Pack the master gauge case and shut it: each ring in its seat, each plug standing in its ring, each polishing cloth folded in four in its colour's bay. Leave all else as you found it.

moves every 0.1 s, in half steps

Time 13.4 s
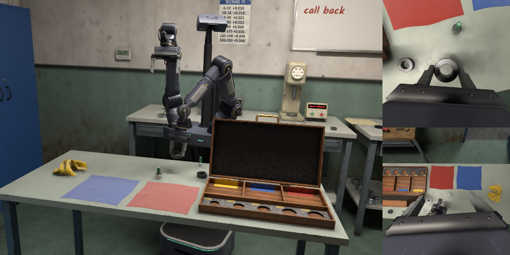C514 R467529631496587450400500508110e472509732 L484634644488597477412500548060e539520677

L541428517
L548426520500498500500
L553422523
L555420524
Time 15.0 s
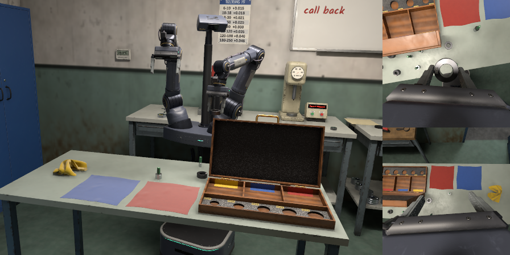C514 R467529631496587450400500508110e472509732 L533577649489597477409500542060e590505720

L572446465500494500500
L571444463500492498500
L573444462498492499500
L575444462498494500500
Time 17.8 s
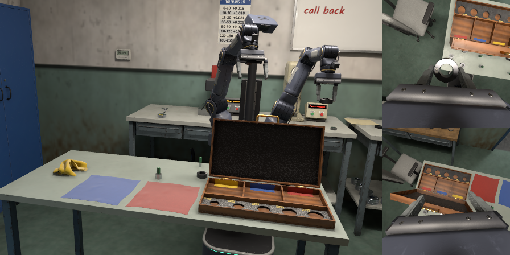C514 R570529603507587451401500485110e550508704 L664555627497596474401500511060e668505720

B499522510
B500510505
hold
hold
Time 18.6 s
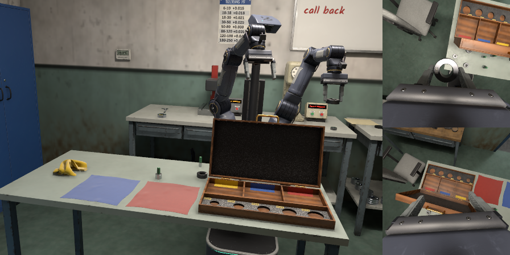C514 R576529602508587451401500484110e557509702 L669555627497597474400500510060e674505720

hold
R505510519502498500497
R515526536506496501490
R524542558509496502500 L499496504
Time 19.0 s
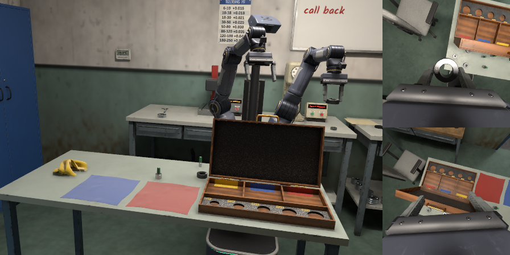C514 R578533606509588453402500482105e556507705 L669555627497597474400500510060e674505720

R527554572511494504500
R529560579513492503497
R529560578515492503492
R529560578515494503500
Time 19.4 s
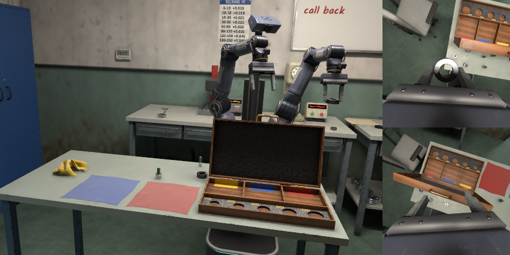C514 R584544619509591460402500478092e554503716 L669555627497597474400500510060e674505720

R531560579515494503494
R530562577515492503500
R531564571513492503496
R535568560513494503500
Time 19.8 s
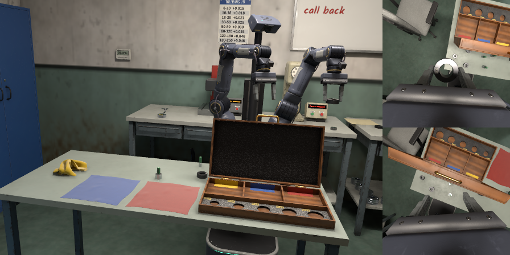C514 R591559636508595471404500473082e552501723 L669555627497597474400500510060e674505720

R537572553511494502497
R540578546506496501500e521500509
R538580540
R538582532
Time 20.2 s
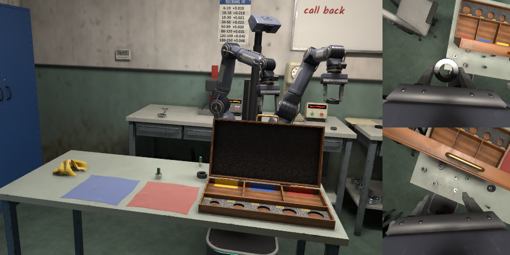C514 R600575644508596475404500470079e555501725 L669555627497597474400500510060e674505720

R539586526500500500495
R539588518
R541590515
R538590514
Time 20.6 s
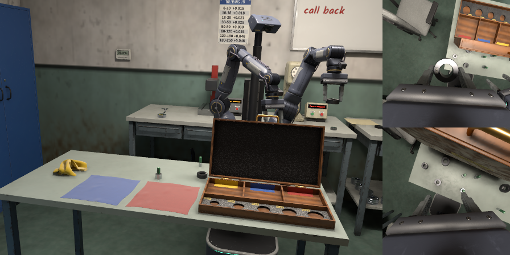C514 R607592647508597475404500471074e564503722 L669555627497597474400500510060e674505720

R541590515500500500495
R539588516
R537586518
R528570516e550524486
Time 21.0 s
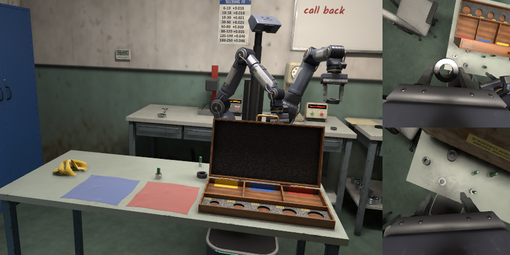C514 R616613650507597475404500471069e575508717 L669555627497597474400500510060e674505720

R521548511e537518491
R510524508e519510495
R503508503500500498503e505504497
R499498502
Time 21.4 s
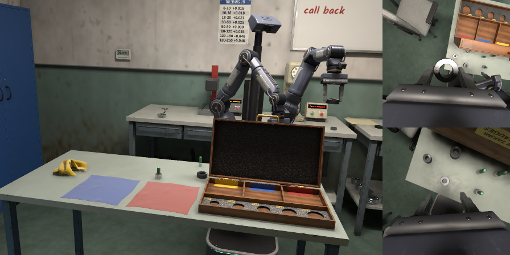C514 R618617651508597475404500471069e580511716 L669555627497597474400500510060e674505720

hold
hold
R499498502500500500496
hold
hold
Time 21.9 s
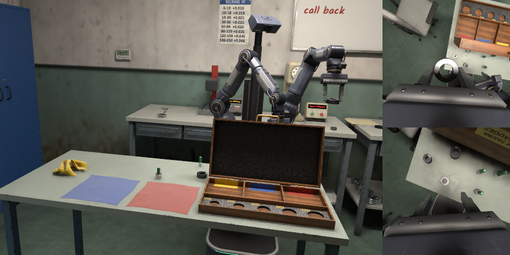C514 R618617651508597475404500471071e580510716 L669555627497597474400500510060e674505720

R500516498500500500506
R501536494
R504560489
R505576486
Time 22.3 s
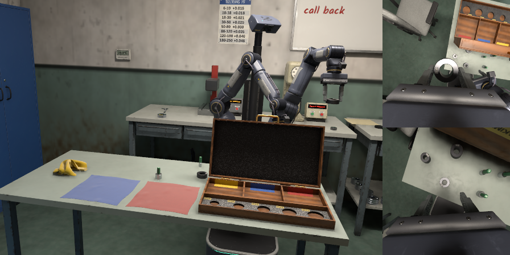C514 R619626649508597475404500471068e584514712 L669555627497597474400500510060e674505720

R507584484
R505586485500500500503
R504572489
R503552493500498500495
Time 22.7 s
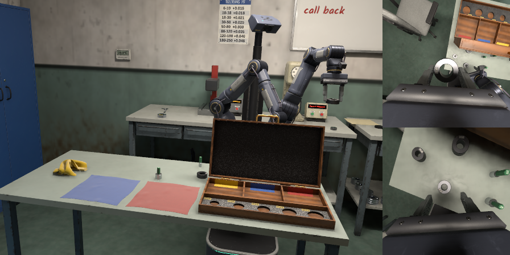C514 R621643646507597476404500471071e591523702 L669555627497597474400500510060e674505720

R502526500
hold
R499498502500500498505
hold
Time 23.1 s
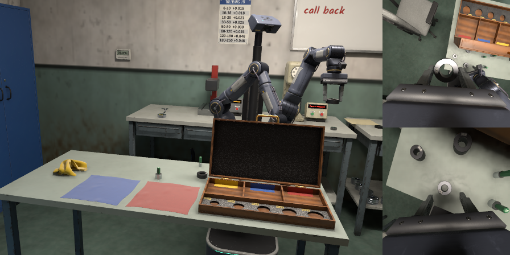C514 R621645646508597476405500470066e593525700 L669555627497597474400500510060e674505720

hold
hold
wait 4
R501508498
R502522491
